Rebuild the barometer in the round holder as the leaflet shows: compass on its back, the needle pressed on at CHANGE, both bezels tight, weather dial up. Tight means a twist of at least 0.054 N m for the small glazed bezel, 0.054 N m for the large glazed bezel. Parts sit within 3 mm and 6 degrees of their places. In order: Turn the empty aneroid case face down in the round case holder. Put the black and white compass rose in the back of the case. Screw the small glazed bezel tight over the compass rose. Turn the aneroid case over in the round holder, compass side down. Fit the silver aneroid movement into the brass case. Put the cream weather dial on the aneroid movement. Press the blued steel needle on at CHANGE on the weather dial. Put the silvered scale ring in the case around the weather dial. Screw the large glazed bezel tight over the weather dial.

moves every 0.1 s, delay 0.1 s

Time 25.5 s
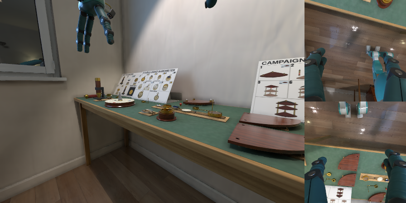C510 R538466289500600500416500554126t500425646i512574647m488574647e597442258 L456469345500600500584500445126t500575645i512426647m488426647e398445315

hold
B504502500
B515508499
B528516497
B540523496
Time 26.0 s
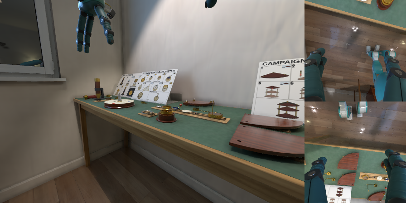C509 R542467294500600501417500555126t500425646i512574647m488574647e601444264 L461470352500600501583501445126t500575645i512426647m488426647e402447323

B547527495
B548528495
B544525496
B535519497
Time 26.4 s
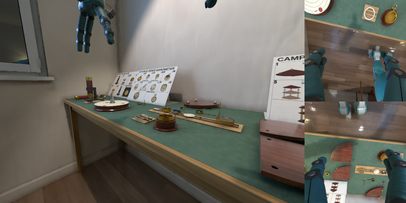C510 R540469291500600500417500556126t500425646i512574647m488574647e599446259 L459473348500600500583500444126t500575645i512426647m488426647e400448318

B522512498
B508505499
hold
hold
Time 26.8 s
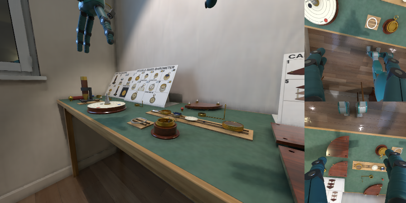C510 R531466284500600500417500556126t500425646i512574647m488574647e590443253 L450469342500600500583500444126t500575645i512426647m488426647e391445312

hold
hold
hold
hold
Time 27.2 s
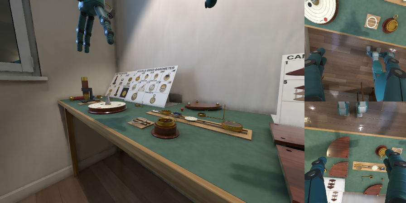C509 R537467287500600500417500556126t500425646i512574647m488574647e595443256 L456470345500600500583500444126t500575645i512426647m488426647e397446315

hold
hold
hold
hold
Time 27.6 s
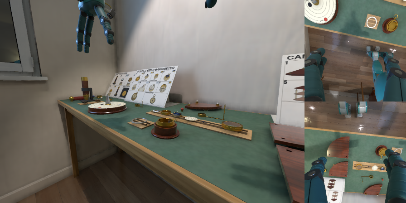C509 R537467287500600500417500556126t500425646i512574647m488574647e595443256 L456470344500600500583500444126t500575645i512426647m488426647e397446315

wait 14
R499501501t500501500i500499500m500499500 L500501501t500499500i500501500m500501500
R496503507500501500500t500509500i500491500m500491500e497495500 L498506503500503500500t500491500i500509500m500509500
R492507515t500512500i500488500m500488500e493490501 L496514506500506500500t500488500i500512500m500512500
R485514526500503500500t500511500i500489500m500489500e486486504 L494528508500508500500t500489500i500511500m500511500
R479521535500504500500t500508499i500490499m500490499e479484507 L494540509500508500500t500492500i500511500m500511500
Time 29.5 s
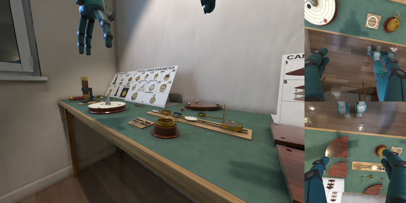C509 R534469291500600500418500557111t500435646i512563647m488563647e592440257 L455474346500600500580500440112t500565646i512436647m488436647e394444311

R477527539500504500500t500506500i500489500m500489500e475486509 L495546508500507500500t500493500i500511500m500511500
R478531539501504500500t500506500i500489500m500489500e473497514 L496544506500505500500t500494500i500511500m500511500
R480535537501504500500t500506500i500488500m500488500e474510518 L497534504500503499500t500494500i500511500m500511500
R481539534501504501500t500507500i500489496m500489496 L499522502500502499500t500494499i500511496m500511496
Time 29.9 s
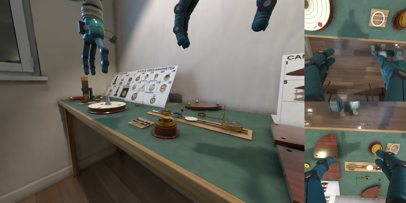C509 R525481307501600500421501562091t500443646i512551647m488551647e581438263 L453493349499600500574500433091t500557646i512449647m488449647e392442307

R482543530501503501500t500508499i500489491m500489491 L500510501t500493499i500511492m500511492
R484546527501503500500t500508500i500489487m500489487 Lt500492500i500513486m500513486
R485547525501502500500t500509496i500495493m500495493 Lt500491497i500510487m500510487
R486547524501502500500t500509493i500496494m500496494 Lt500491493i500504493m500504493
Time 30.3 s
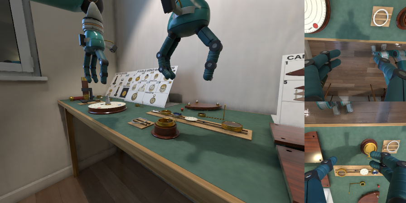C509 R518500320500600500425501566066t500452645i512535636m488535636e571450270 L453497350500600500573500432066t500548645i512465636m488465636e392442307

R486547523501503500500t500509490 Lt500491490i500502496m500502496
R487544522 Lt500489487i500501499m500501499
R490534517500502500500t500504494i500500499m500500499 Lt500491495i500502499m500502499
R493522511t500503496 Lt500493501i500507498m500507498
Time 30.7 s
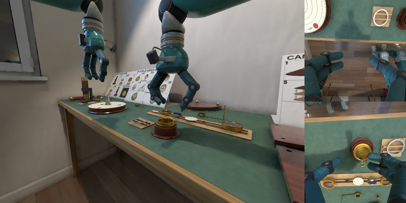C509 R513519330500600500427501568053t500463635i512533633m488533633e561461275 L453497350500600500573500432049t500534633i512469631m488469631e392442307

R497510505t500502501i500498499m500498499 Lt500503502i500501500m500501500
Rt500499502i500501500m500501500 Lt500500496
Rt500501500i500499500m500499500 Lt500502496i500497501m500497501
R500500500t500501497i500501500m500501500 Lt500499496
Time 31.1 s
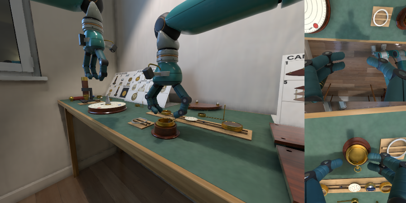C509 R511523332500600500427500569051t500464635i512533632m488533632e559463275 L453497350500600500573500432045t500533632i512471630m488471630e392442307

R500501500
R499504501i500501500m500501500 Li500499500m500499500
R499508502500499500500
R499512502
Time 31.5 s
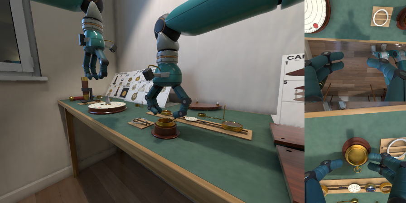C509 R511525333500600500427500568050t500466632i512533632m488533632e558464275 L453497350500600500573500432046t500532630i512469631m488469631e392442307

R499513501
R499510501
R499507501
hold
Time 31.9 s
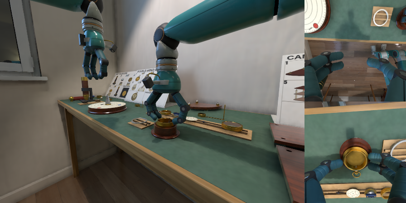C509 R511529333500600500427500568050t500466632i512533632m488533632e558467275 L453497350500600500573500432046t500532630i512469631m488469631e392442307

hold
hold
Rt500505498i500495498m500495498
hold
hold
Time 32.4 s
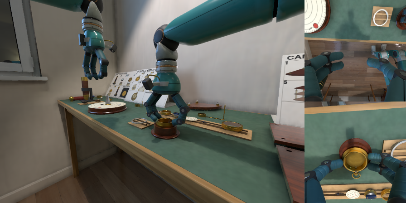C509 R511529333500600500427500568044t500469630i512530631m488530631e558467275 L453497350500600500573500432046t500532630i512469631m488469631e392442307

Rt500497501i500495500m500495500
Ri500495500m500499500
Rt500507498i500499499m500498499
Rt500515495i500496498m500495498
Rt500519493i500491496m500490496
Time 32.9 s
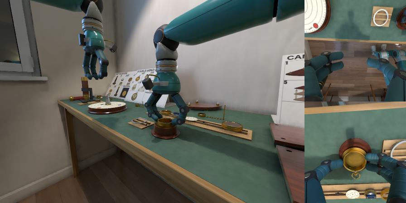C509 R511529333500600500427500568041t500470630i512527631m488528631e558467275 L453497350500600500573500432046t500532630i512469631m488469631e392442307

Rt500514495
R500497500i500489496 L502500500498501498500
R500492500t500514494m500489496 L508498500495501495500
R501483500501500501500t500515493i500488495 L518495500489502488500
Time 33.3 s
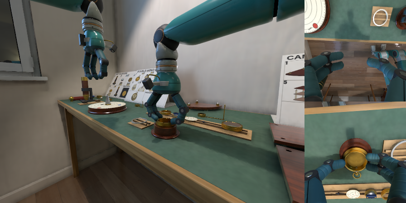C509 R511528333500600500427500568040t500471631i512528631m488529631e558466275 L453497350502600498572497431046t500532630i512469631m488469631e392442308

R501475500502499502500m500488495 L529492500483503481500
R505466500505499505500e521480495 L537491500478503475500
R511459498512500509500e543476489 L541491500475504473500
R517457496518500514500 L543490499474504472500
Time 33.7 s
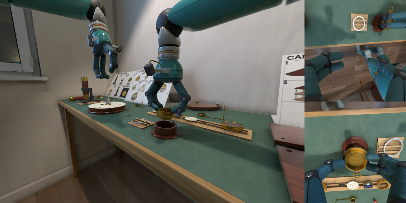C509 R512516333495600506426492567040t500471631i512528630m488529631e568458273 L467493349531591471563458435046t500532630i512469631m488469631e397450317

R520458495521500518500 L544490499474504471500
R522459495523500519500 L544491499474503471500
R521459494524499519500 L543492498474503471500
R521459494524499519500 L544492498475503471500e525537521
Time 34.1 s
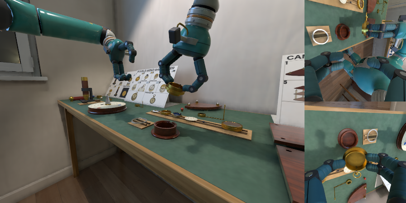C509 R520498332471588538433453558040t500471631i512528630m488529630e596457259 L487488348559553439532415457046t500532630i512469631m488469631e406464327

R521460495523499520500 L545492498475504472500e530540520
R521461495523499519500e540517461 L545492497474504472500
R520463496523499518500e533519463 L545493497474504471500
R516468497519499515500e524518470 L545491494476503473500
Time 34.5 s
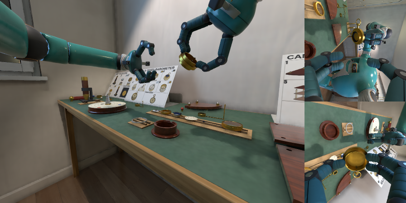C509 R529479330450558564450420534040t500471631i512528630m488529630e614464242 L506483346566499425491401492046t500532630i512469631m488469631e421482335

R511480498513500511500e514516481 L544490487479503477500
R506487499508500507500t500516492i500488495m500487495e507508489 L536488484485501484500
L523490484493500493500
L510492489
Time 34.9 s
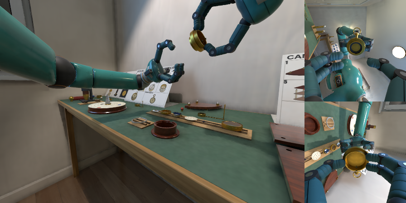C509 R533471329443539572463409519040t500471631i512528630m488529630e618468236 L523478341557461428463409519046t500532630i512469631m488469631e432494336

L503498495
L501500499
hold
hold
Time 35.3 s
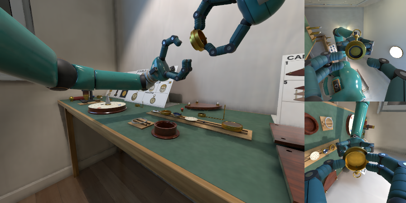C509 R533472329442539572463409519040t500471631i512528630m488529630e618469237 L525477339558461428462409519046t500532630i512469631m488469631e432495336

L503497496501499501500
L506494491501498502500
L509492487502497502500
L511492487502497502500
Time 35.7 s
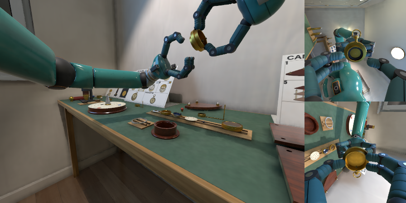C509 R532472329442539572463409519040t500471631i512528630m488529630e618469237 L527475335560464429464408517046t500532630i512469631m488469631e430493336

L509493489
L506496493
hold
hold
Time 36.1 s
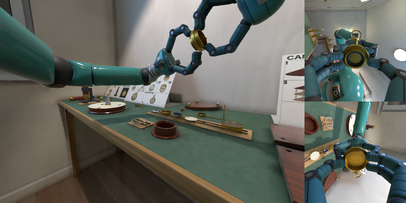C509 R532472329442539572463409519040t500471631i512528630m488529630e618469237 L530473332562465429465408515046t500532630i512469631m488469631e430493336

L500499500
hold
L500500500
hold
Lt500493500i500505500m500505500
hold
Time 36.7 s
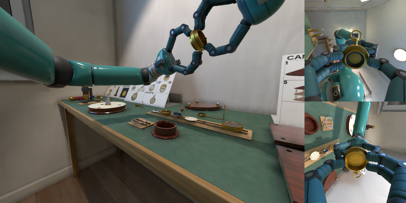C509 R532472329442539572463409519040t500471631i512528630m488529630e618469237 L530473332562465429465408515044t500531630i512470631m488470631e430493336

Li500505500m500505500
Lt500502500i500505500m500505500
Li500500499m500505500
Lt500496498i500504499m500503499
Lt500489495i500507497m500506497
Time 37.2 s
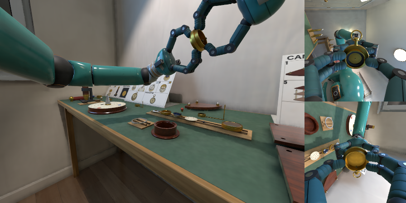C509 R532471329442539572463409519040t500471631i512528630m488529630e618469237 L530473332562465429465408515037t500529630i512474630m488476631e430493336

Lt500488495i500508497
Lt500492497i500505498m500505498
Lt500490497i500508498m500507497
Li500508497m500508497
Lt500489496i500509497
Lm500509497
Rt500509496i500494498m500493498 Lt500488495i500510496m500509496
Rt500500501i500499500m500499500 Lm500510496
Rt500498500i500502500m500501500 Li500511496
Rt500497500i500503500m500503500
Rt500496500i500505502m500505503 Lt500487494i500512495m500511495
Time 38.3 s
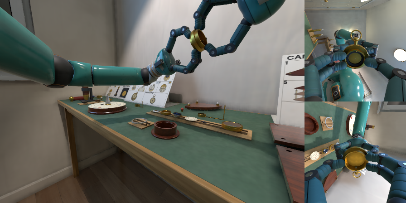C509 R532471329442539572463409519043t500470631i512529630m488529630e618469236 L530473332562465430465408515035t500527629i512475630m488475631e430493336

Rt500494504i500507507m500507507
Rt500494505i500506506m500505506 Lt500486494m500512495
Rm500503503
Li500513495
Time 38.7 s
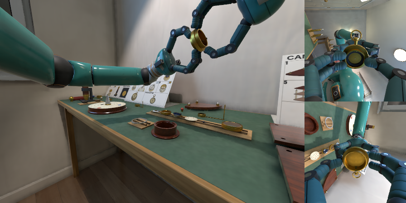C509 R532471329442539572463409519056t500463635i512536637m488536637e618469237 L530473332562465429465408515035t500527630i512475630m488475631e430493336

hold
R502499497
R506496493
R511494485499500499500
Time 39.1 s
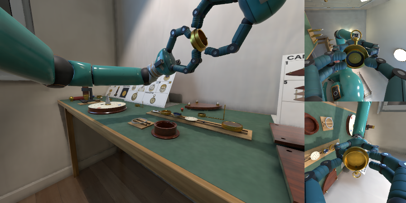C509 R533471328442539572463409519057t500462636i512537637m488536637e619468235 L530473332562465429465408515035t500527630i512475630m488475631e430493336

R515493476497500498500
R512500468493500494500 L499501500502499502500
R503513463485500488500 L498504500505499506500
R494524462480500484500 L495508500510499512500
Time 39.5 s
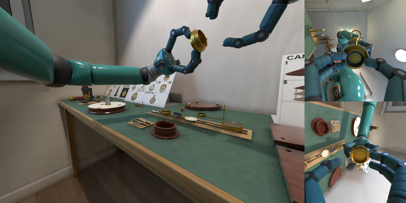C509 R538472315447552567454416529057t500462636i512537637m488537637e622462228 L530474332564470429468406512035t500527630i512475630m488475631e428491336

R490529463477500482500 L492513500516498519500
R489531464477500482500 L490516500521497523500
R488530464477500482500e481475524 L490518499522497525500e490478500
R488531464477501481500 L491518499522497526500e488461497
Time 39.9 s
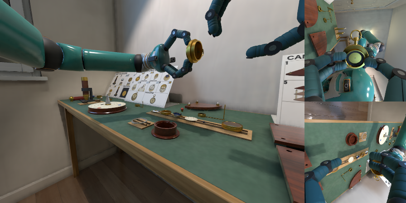C509 R534486298465583544436444553057t500462636i512537637m488537637e617452234 L526481332569511429499401484034t500527630i512475630m488476631e422479336

R488532465477501481500 L491520500522497526500
R489531465477500482500 L489519500523497526500
R489531466477500483500 L490524498522497526500
R490526472481500486500 L490525499522497526500
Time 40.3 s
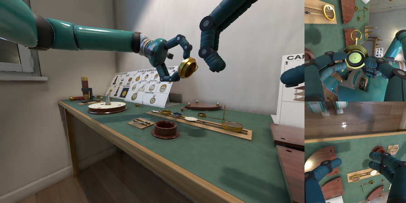C509 R529500283490599513427484566057t500462636i512537637m488537637e605447248 L522492332559557443536418455034t500527630i512475630m488476631e420464335

R493518480487500490500 L490528499522497526500
R496510489493500494500 L491530498523497526500
L490534498523497526500
L489537498522497525500
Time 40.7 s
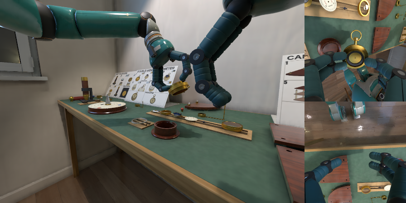C509 R527505277500600500426500568057t500462636i512537637m488537637e599447254 L517506332532590470563457436034t500527630i512476630m488476631e425459336

L489540498522497525500e529497508
L491535499519497521500e529499508
L493524499514498515500e523502505
L496513499508499509500e514501503
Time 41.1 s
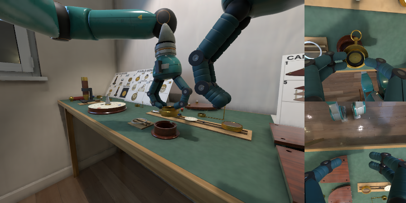C509 R527505277500600501426500568057t500462636i512537637m488537637e599446254 L512521332503600497573496432034t500527631i512476630m488476631e436459339

L498506500
hold
Lt500485492
hold
L499502500500500499500
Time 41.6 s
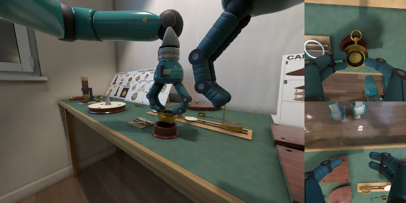C509 R527505277500600500426500568057t500462636i512537637m488537637e599447254 L511522332500600500573500432034t500527631i512476630m488476631e438459339

L497506502499500496500
L496511503499500495500
L497514502499500496500
L498513501499500497500
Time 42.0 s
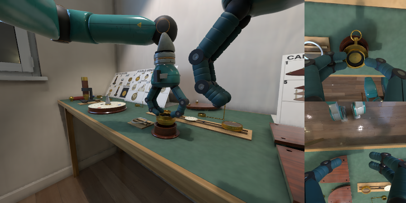C509 R527505277500600500426500568057t500462636i512537637m488537637e599447254 L510527333505600499573495432034t500527630i512476630m488476631e433461339

L500510500
L500506500
hold
hold
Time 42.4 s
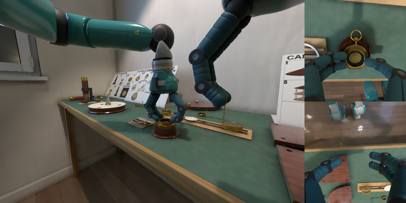C509 R527505277500600500426500568057t500462636i512537637m488537637e599447254 L510529333507600499573494432035t500527631i512476630m488476631e433462339

Lt500492496i500506498m500506498
Lt500499500i500501500m500501500
Lt500502500i500499500m500498500
Lt500503500i500497500m500497500
Lt500505500i500495500m500495500
Lt500507501i500492502m500492501
hold
Lt500502500i500496501
